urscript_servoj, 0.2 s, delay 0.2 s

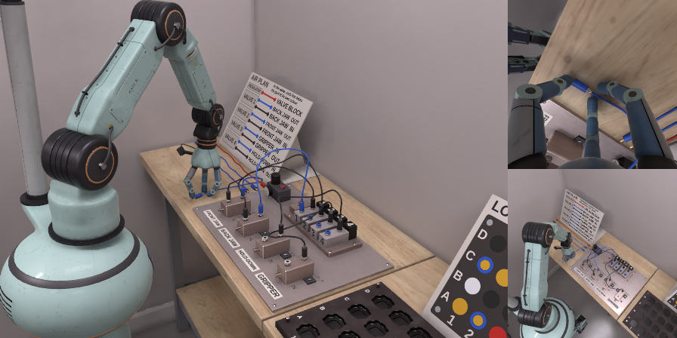R joints -24 41 109 2 33 23, 400 195 8, -12 0 -99, 99 -1 -12, 34, tips 0 -41 147, 15 9 147, -15 9 147. Torso joints 318. Camera -279 -1015 755, 53 73 -44, 81 -59 -2
servoj([-0.4157, 0.7073, 1.8972, 0.0348, 0.5784, 0.3975])
rq_move(193)
set_thumb([0.000, -0.041, 0.147])
set_index([0.015, 0.009, 0.147])
set_middle([-0.015, 0.009, 0.147])
set_torso([0.318])

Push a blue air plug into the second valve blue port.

servoj([-0.4157, 0.7094, 1.8972, 0.0345, 0.5756, 0.3978])
rq_move(205)
set_index([0.008, 0.004, 0.147])
set_middle([-0.008, 0.005, 0.147])
